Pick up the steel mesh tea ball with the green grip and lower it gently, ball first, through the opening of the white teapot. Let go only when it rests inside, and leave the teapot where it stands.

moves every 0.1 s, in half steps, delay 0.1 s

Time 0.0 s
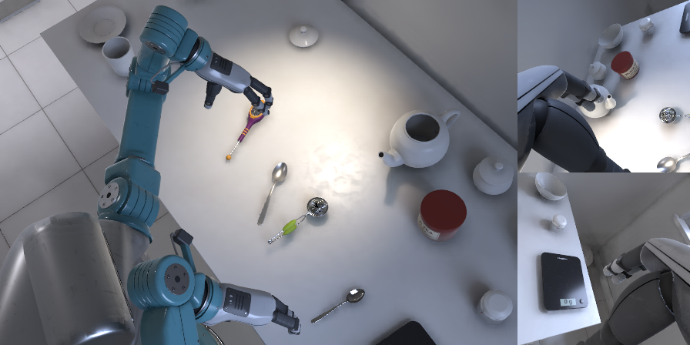C562 R472729305500600500599500485096t515488623i521606624m504606625e452706240 L461736413500600500401500515096t515512623i521394624m504394625e410748442

hold
R498494499 L498494499
R497482501e489476499 L497482501e497484501
R496464500e479456497 L497466501e493466501
R494450499501500498500e477448498 L496452500501500498500e499456502
R497448501e478450499 L496448500e506452501
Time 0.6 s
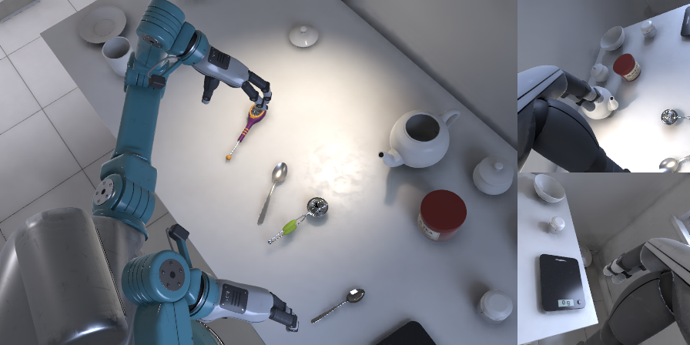C562 R471722305500600500599500485096t515488623i521606624m504606625e448698240 L460729413501600500401501515096t515512623i521394624m504394625e410742442

R502452501e479452502 L500450500e502452501
R500460500e485458500 L500460500e500460500
R500462500e485460500 L500462500e500462500
R503466499e487462499 L503466499e500466500
R503464499e487462499 L503466499e500464500
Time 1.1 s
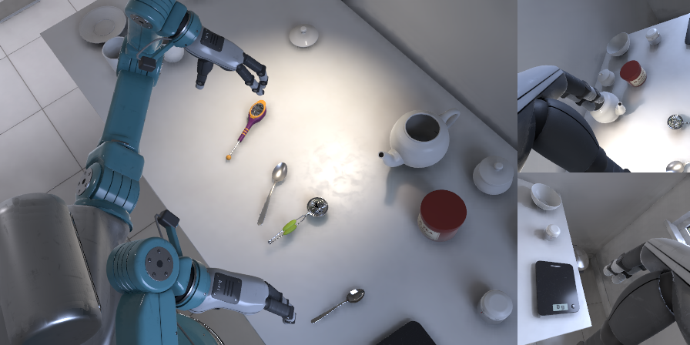C562 R472711305500600500599500485096t515488623i521606624m504606625e443687240 L461717413500600500401500515096t515512623i521394624m504394625e410731442

R503464499e487460500 L503462499e497460501
R503468499e489462499 L502466501e497464501
R504480500e493470497 L503478499499500502500e493474501
R504494500499500502500 L503494499
hold
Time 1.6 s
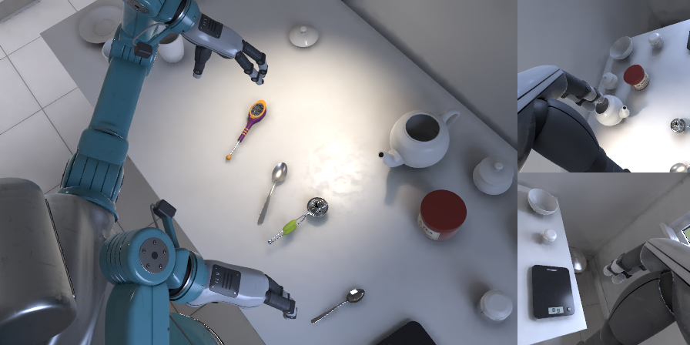C562 R472704305500600500599500485096t515488623i521606624m504606625e441678240 L461711412500600500401500515096t515512623i521394624m504394625e409723442

R502500501500500500500
hold
hold
L504520486501506498500t500496501i500504501m500504500
L511546472501514498500t500490501i500510501m500510500
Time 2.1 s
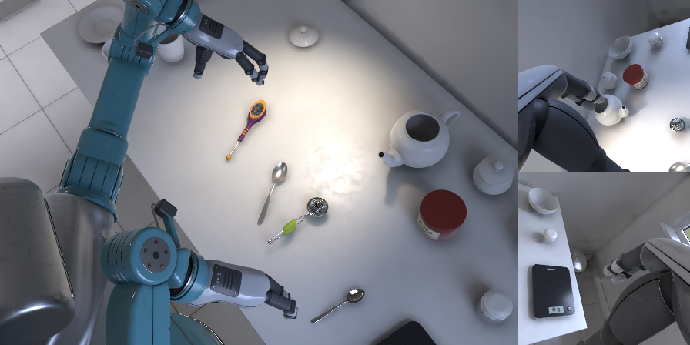C562 R472704305500600500599500485096t515488623i521606624m504606625e441679240 L462712411500600500401500517096t515511623i521395625m504394625e409724442

L515570458503520499500t500489501i500512501m500512500
R498500499 L516586450503524499500t500487500i500512500m500512500
L518596447503526499500t500488500i500511500m500512500
L520598446501528498500t500488500i500511500m500512500
L518598447501528498500t500487500i500511500m500512500
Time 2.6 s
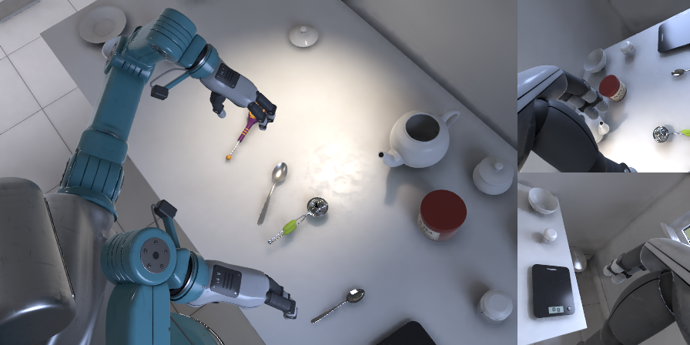C562 R472704305500600500599500485096t515488623i521606624m504606625e441679240 L466735399501600503407500538064t515493624i521414626m504413625e404735442

L517600448502528496500t500488500i500511500m500512500
L516600450502528496500t500490500i500512500m500512500
L515600452501526498500t500491500i500505500m500507500
L514602454501526498500t500498500i500506500m500505500e486506498
L512604455503528497500t500497500m500503500
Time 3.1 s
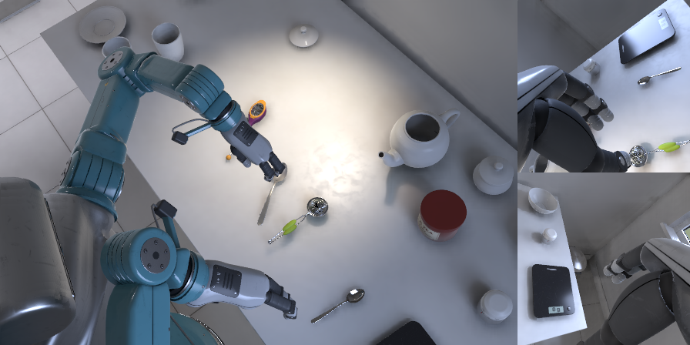C562 R472704305500600500599500485096t515488623i521606624m504606625e441678240 L471762385504600504419500559036t515478624i521427626m504428625e399741441

L508606458503528497500m500501500
L506606463502526496500t501488498i500508498m500504499
L503600470502524496500t500499500i500501500m500501500
L498588475502522496500t500492498i500505499m500504499
L496570485501518498500t499504501i500496501m500499501
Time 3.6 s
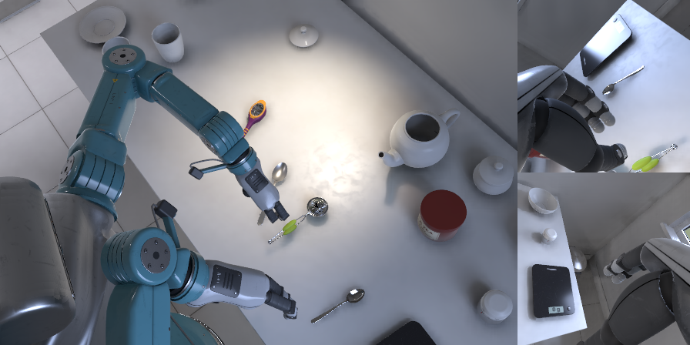C562 R472704305500600500599500485096t515488623i521606624m504606625e441678239 L472788376507600505435500576025t516473624i521433625m504431625e401739441

L495550491501512498500m500499500e514482502
L497528497500506500500e507488503
Li500499500
hold
hold
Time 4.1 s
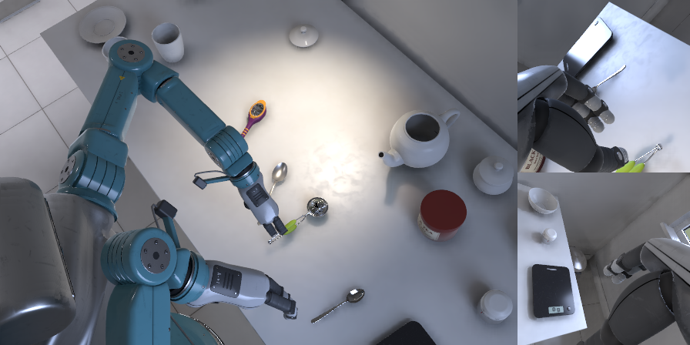C562 R472704305500600500599500485096t515488623i521606624m504606625e441679239 L471795375507600505440500580030t515476625i521431625m504430625e403737441

L500526500499500502500
L501554498498500504500
L502574496496502505500
L503582499496500505500e593422490
L501576503498500504500e603426477
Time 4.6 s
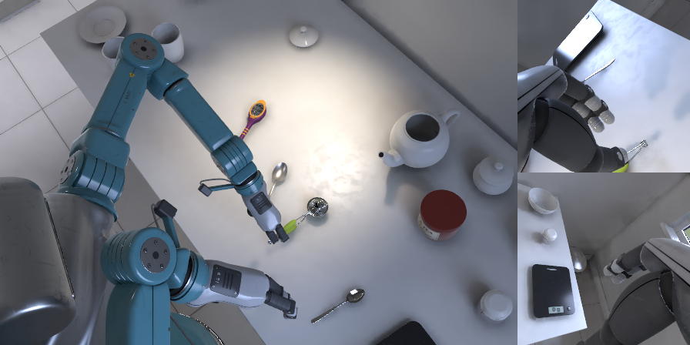C562 R472704305500600500599500485096t515488623i521606624m504606625e441678239 L472810375504600503440500580030t515476625i521431625m504430625e415727441

L496566498
L497546497
L499528497
L501512498498500499500
hold
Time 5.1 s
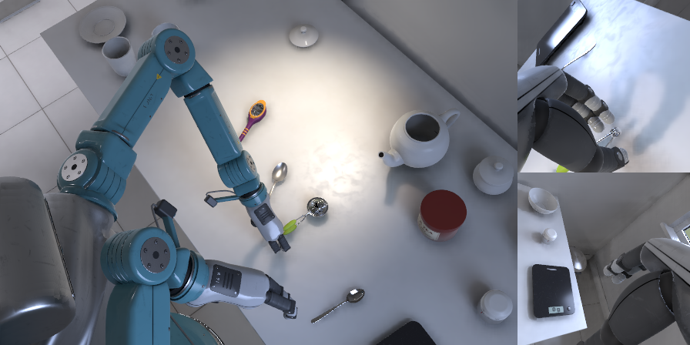C562 R472704305500600500599500485096t515488623i521606624m504606625e441678239 L471821374503600502440500580030t515476625i521431625m504430625e427724437

L500498500500500500500
Lt500496500i500503500m500502500
Lt500494500i500505500m500504500
Lt500494500i500505500m500504500
Lt500494500i500505500m500504500
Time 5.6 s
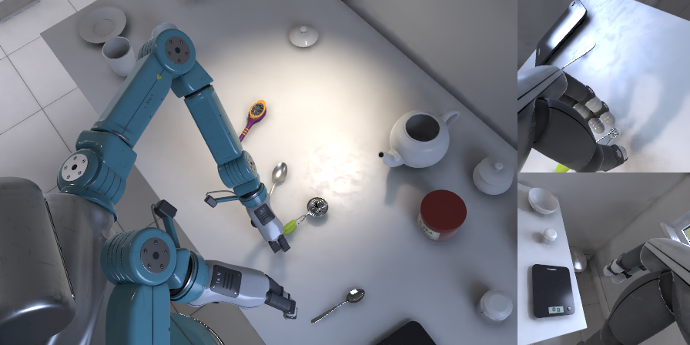C562 R472704305500600500599500485096t515488623i521606624m504606625e441678239 L471821374503600502440500580022t515471625i521435625m504434625e426724437

Lt500495500i500505500m500504500
Lt500495500i500505500m500504500
Lt500495500i500505500m500504500
Lt500495500i500505500m500504500
Lt500495500i500506500m500504500
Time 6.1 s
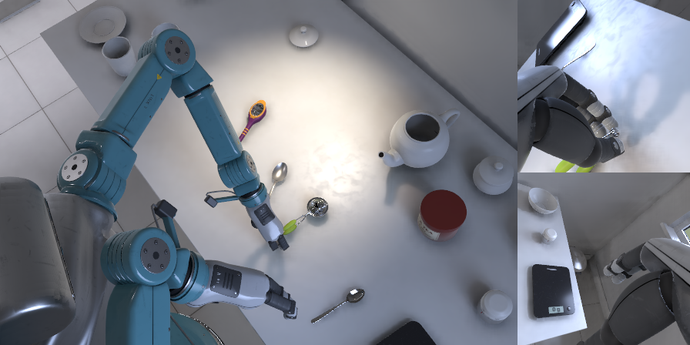C562 R472704305500600500599500485096t515488623i521606624m504606625e441678239 L471821374503600502440500580007t515463625i521443626m504440625e426724437

Lt500495500i500506500m500505500
Lt500499499i500501499m500505500
Li500500499m500505500
Lm500505500
Lt500498499i500502499m499500500
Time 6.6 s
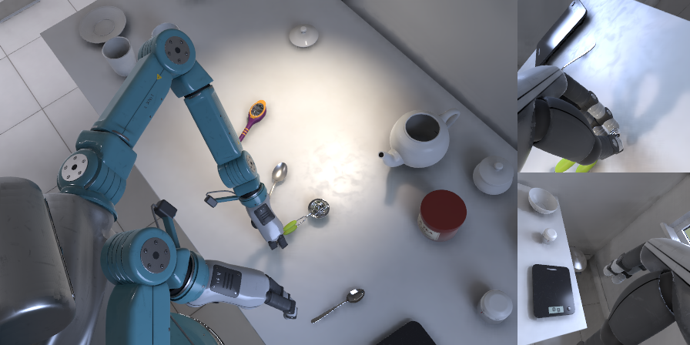C562 R472704305500600500599500485096t515488623i521606624m504606625e441678239 L471821374503600502440500580003t515463624i521443626m504447625e426724437

Lt501492498i499506498m500500499
Lt501487496i499510497m500501498
Lt502483494i499511496m501503498
Lt502485495i499512496
Lm500503499
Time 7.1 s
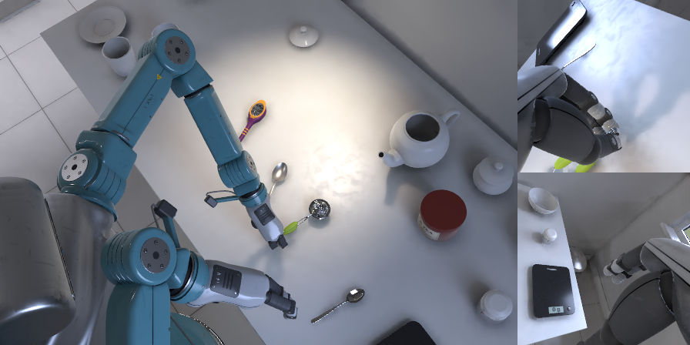C562 R472704305500600500599500485096t515488623i521606624m504606625e441678239 L471821374503600502440500580000t515460624i521444626m504447624e426724437

hold
hold
hold
hold
Le513488495
Le522482490
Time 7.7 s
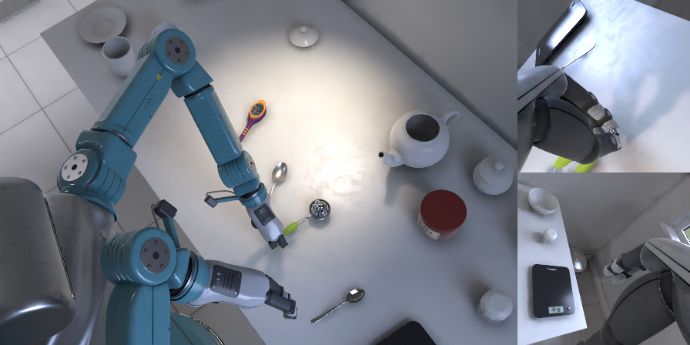C562 R472704305500600500599500485096t515488623i521606624m504606625e441678239 L471821374503600502440500580000t515460624i520444626m504447624e427723437

Le522480490
Le519482491
Le520484489
Le517482492
L503492497498496504500
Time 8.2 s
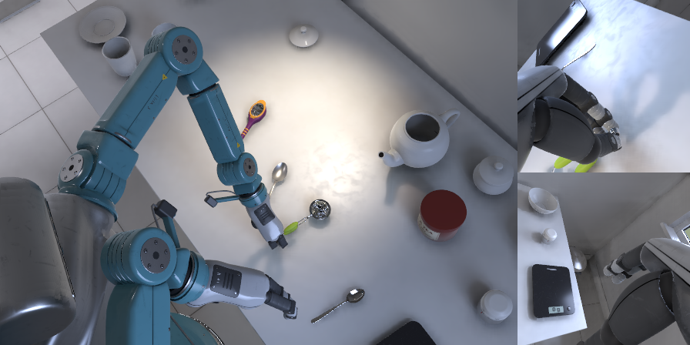C562 R472704305500600500599500485096t515488623i521606624m504606625e441679240 L471821374503600502441500580000t515460624i520444626m504447624e433719435

L510480493495490506500
L517466488491484509500
L525450483489476515500
L532438484485472518500
L537436486484472517500t502487495i500512495m501504497
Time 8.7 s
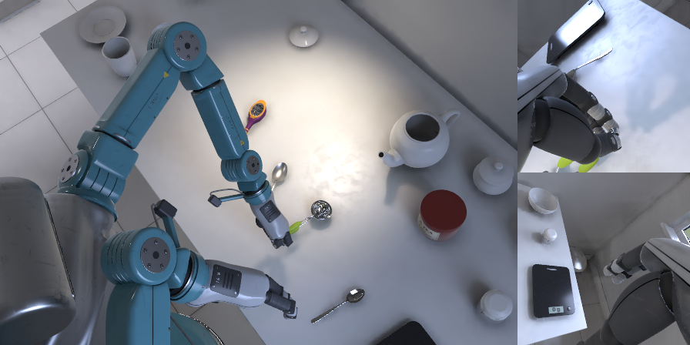C562 R472704305500600500599500485096t515488623i521606624m504606625e441679240 L475812371494600495429500571000t514460624i520444626m504446625e436709431

L540438490482472516500
L540440494482470516500
L543442498481470513500
L545442503479472512500t504486495i499509496m500505497
L547444508479472512500
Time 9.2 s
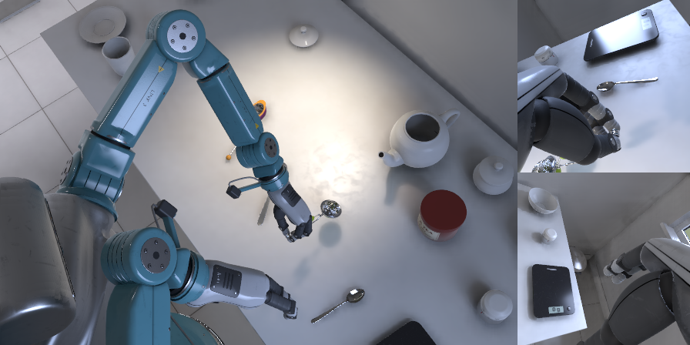C562 R472704305500600500599500485096t515488623i521606624m504606625e441679240 L485795368484595474413499550000t514461624i522446625m505446624e438694425

L548446511480472511500
L547448513478472510500e498472486
L547450517478472510500e495480491
L547452522477472507500e494484495
L547454526477472507500e495488496
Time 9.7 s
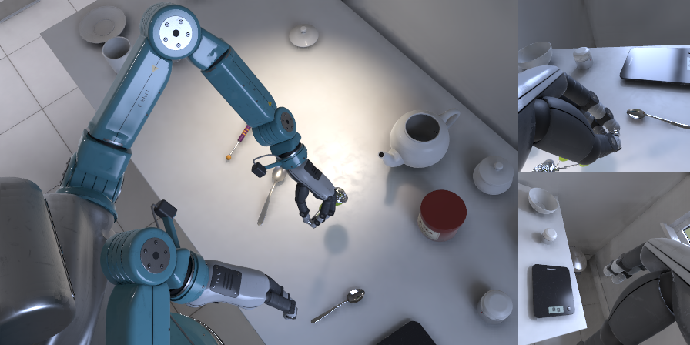C562 R472704305500600500599500485096t515488623i521606624m504606625e441679240 L498781371485586451403497526000t514461624i522445625m505446624e438687421

L547454528475470506500e494492499
L545458532476470504500
L544462533477472503500
L543464535475472502500
L540466538476472500500
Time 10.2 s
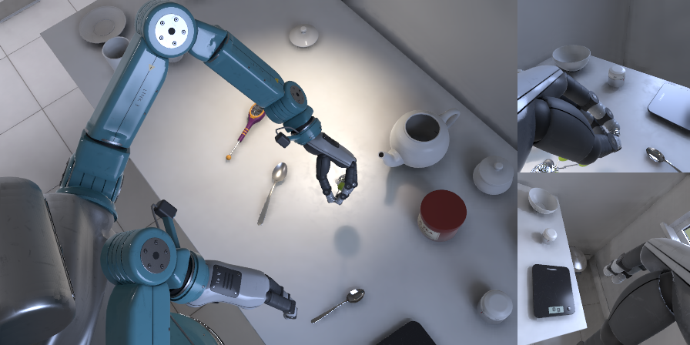C562 R472704305500600500599500485096t515488623i521606624m504606625e441678239 L511769378497572431400496500000t514461624i522445625m505446624e436686422

L539468540477470498500
L536470541477470498500
L536472541475472497500
L534474542476472496500
L529476542477470494500t505486495m500505498
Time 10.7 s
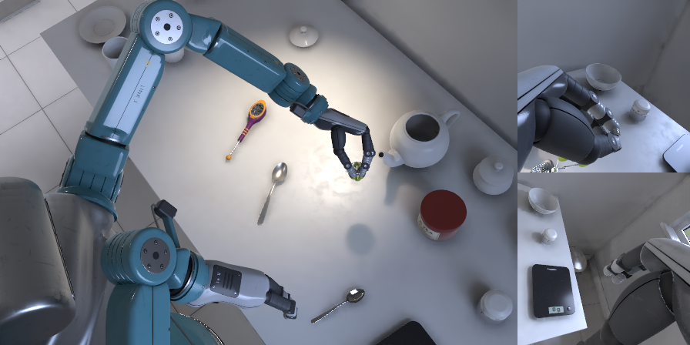C562 R472704305500600500599500485096t515488623i521606624m504606625e441678239 L522760389518554418403494475000t514461624i522445625m505446624e432692427

L527478543478470495500
L525482542479470493500
L525484542478470490500
L523486541479470488500
L519488535483472490500
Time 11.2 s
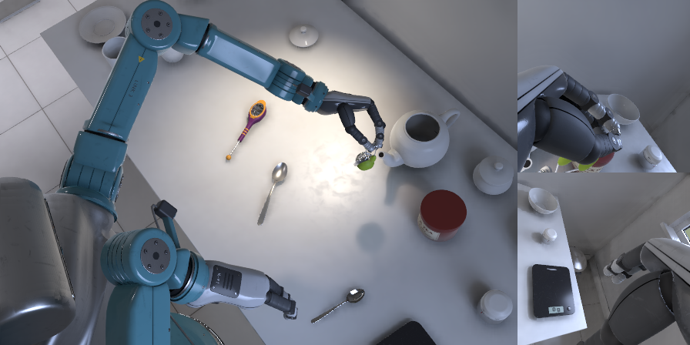C562 R472704305500600500599500485096t515488623i521606624m504606625e441678239 L531753401547533418415493448000t515461624i522445625m504447624e423708437

L512492532486476492500
L509494524488480492500
L511494520486478492500
L514494522485474489500
L515498531484470486500
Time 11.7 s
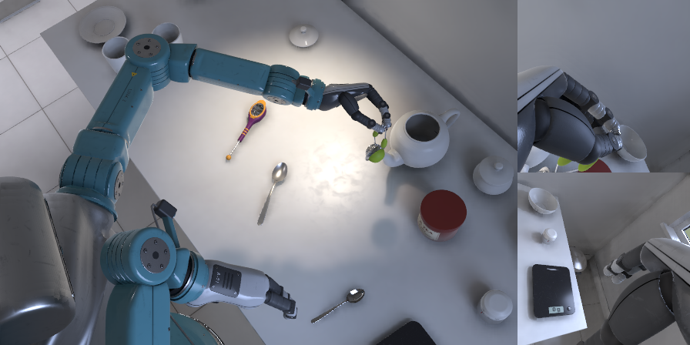C562 R472704305500600500599500485096t515488623i521606624m504606625e441678239 L535751409566519427427491432000t516461624i522445625m504447624e414745438

L515498531485468484500
L514500526487466485500
L519500522488466488500
L524498515491464491500
L533498510495462496500
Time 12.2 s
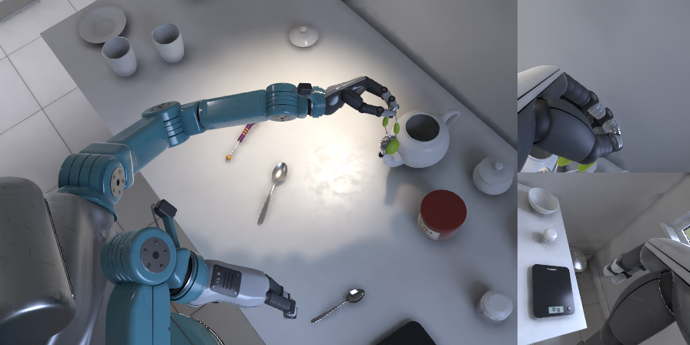C562 R472704305500600500599500485096t515488623i521606624m504606625e441678240 L539750416584504446447490416000t516461624i522445625m504447624e420775418

L539498507498462499500
L541500507498462499500
L539500507498462499500
L538502504500466500500
L531502503500470500500
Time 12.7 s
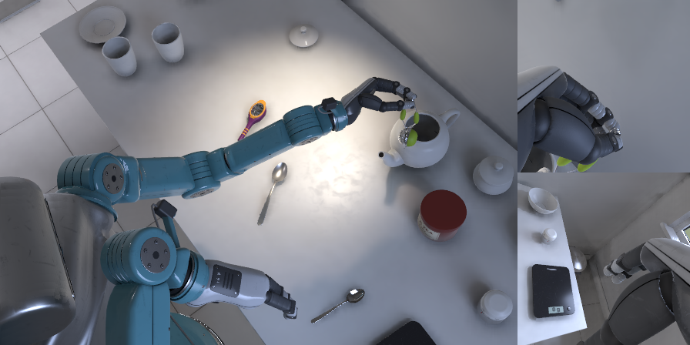C562 R472704305500600500599500485096t515488623i521606624m504606625e441678240 L550749419598502478478488403000t516461624i522445625m504447624e437782392

L525504503500478500500
L515502500500486500500
L506500501
L502500501
Le500500504
